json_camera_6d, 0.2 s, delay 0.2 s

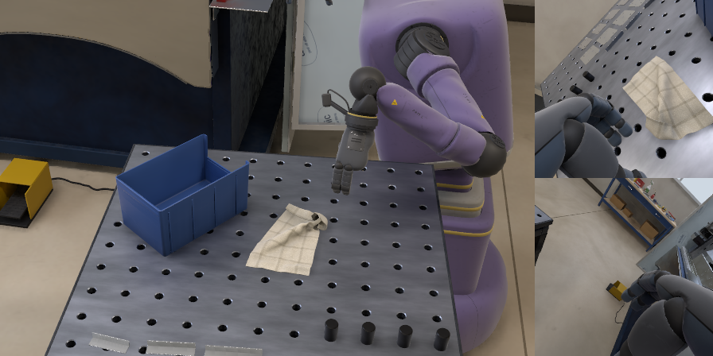R 109 -462 1882, -2 80 61, -98 -12 13, 83, tips 17 -11 104, 26 92 107, 7 92 107. L 158 1 1499, 2 65 76, 25 -74 63, 40, tips 16 -12 105, 26 -68 107, 7 -68 107. Camera 1815, 2 -80 -60
{"right": {"position": [0.109, -0.462, 1.882], "rotation": [-0.178, 0.593, -0.785, -0.984, -0.121, 0.131], "gripper": 0.083, "thumb": [0.017, -0.011, 0.104], "index": [0.026, 0.092, 0.107], "middle": [0.007, 0.092, 0.107]}, "left": {"position": [0.158, 0.001, 1.499], "rotation": [-0.968, -0.178, 0.177, 0.250, -0.738, 0.627], "gripper": 0.040, "thumb": [0.016, -0.012, 0.105], "index": [0.026, -0.068, 0.107], "middle": [0.007, -0.068, 0.107]}}

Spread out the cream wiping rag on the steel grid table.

{"right": {"position": [0.109, -0.462, 1.882], "rotation": [-0.178, 0.592, -0.786, -0.984, -0.122, 0.131], "gripper": 0.083, "thumb": [0.017, -0.011, 0.104], "index": [0.026, 0.092, 0.107], "middle": [0.007, 0.092, 0.107]}, "left": {"position": [0.133, 0.030, 1.480], "rotation": [-0.966, -0.184, 0.183, 0.259, -0.705, 0.661], "gripper": 0.018, "thumb": [0.016, -0.024, 0.105], "index": [0.026, -0.056, 0.107], "middle": [0.007, -0.056, 0.107]}}
